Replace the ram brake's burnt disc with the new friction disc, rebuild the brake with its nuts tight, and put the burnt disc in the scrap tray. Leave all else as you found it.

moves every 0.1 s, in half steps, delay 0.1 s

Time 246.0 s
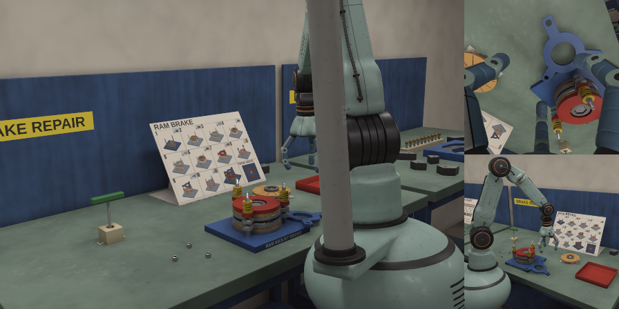C512 R555583585500600501454501411088t500448647i545526647m455526647e559460521

R498516492498500502500t500498500i503501500m498501500
R495534484496500504500t500486500i513507500m487507500
R495546480494500504500t500484500i514508500m486508500
R495552476492500506500
R495552476492500506500
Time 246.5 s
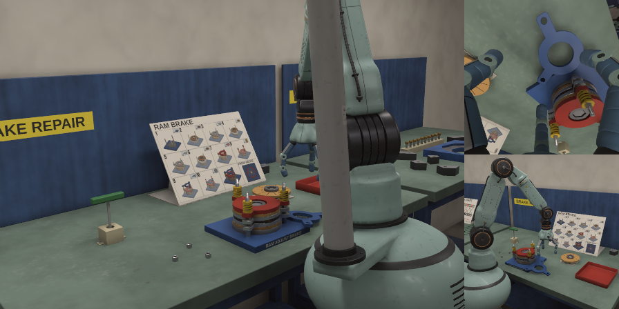C512 R554590582498600498454497411111t500436647i555531647m445532647e559461525

R495552474494500506500
R493552474494500506500
R493552476494500506500
R495550480494500506500
R495550480494500504500
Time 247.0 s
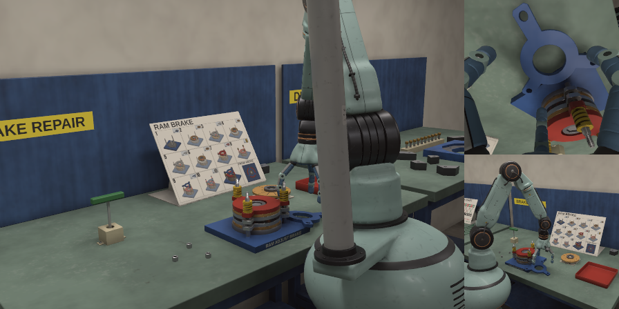C512 R552604575492599492455489412121t500432647i559534647m441534647e558466536

R495546484496500502500
R495540488498500502500
R496532492
R496526496
R498516498
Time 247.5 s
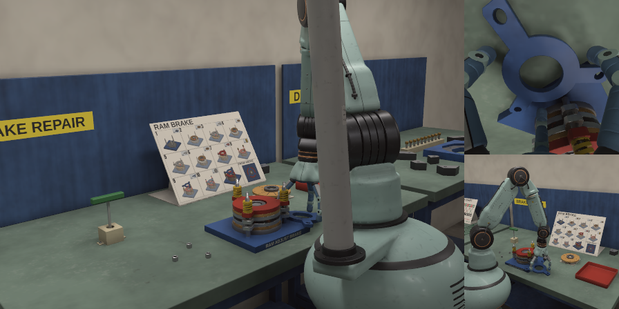C512 R550616571489599488455485412121t500432647i559534647m441534647e556473545

hold
hold
Rt500507500i496498500m505497500
Rt500513500i490495500m510494500
Ri490494500m510494500
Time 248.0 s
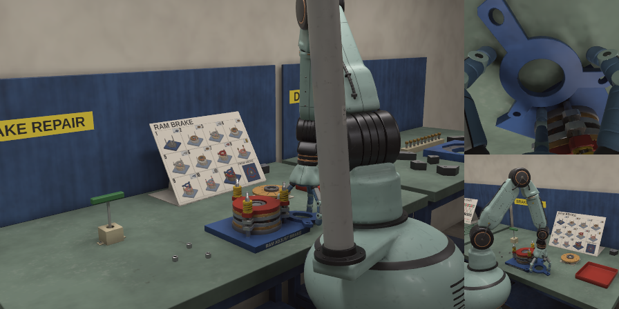C512 R550618571489599489455485412117t500434647i557533647m442534646e556474547

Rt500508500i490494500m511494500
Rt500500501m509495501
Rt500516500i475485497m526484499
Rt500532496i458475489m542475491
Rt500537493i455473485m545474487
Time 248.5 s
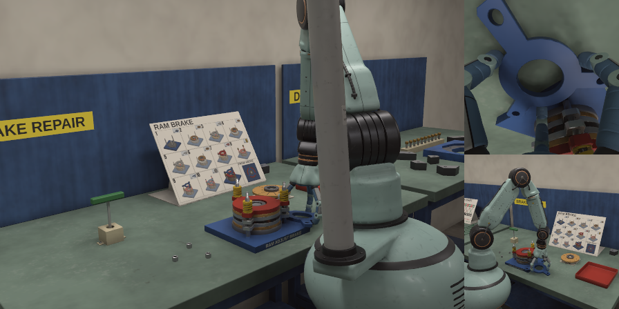C512 R550618571488599489455485412098t500441647i547529647m451529646e556474547

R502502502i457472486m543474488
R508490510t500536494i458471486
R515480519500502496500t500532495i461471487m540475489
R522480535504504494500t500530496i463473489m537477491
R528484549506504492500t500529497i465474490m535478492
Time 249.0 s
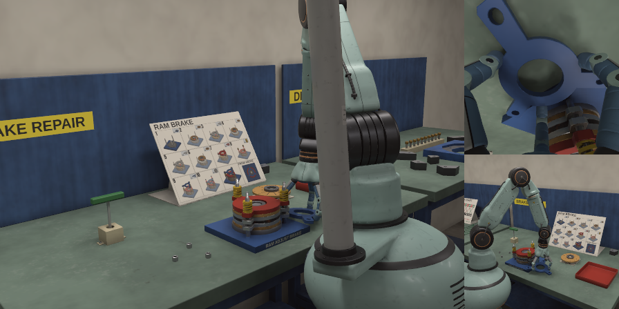C512 R552615574489599489454485412097t500441647i547529647m453528647e557473546

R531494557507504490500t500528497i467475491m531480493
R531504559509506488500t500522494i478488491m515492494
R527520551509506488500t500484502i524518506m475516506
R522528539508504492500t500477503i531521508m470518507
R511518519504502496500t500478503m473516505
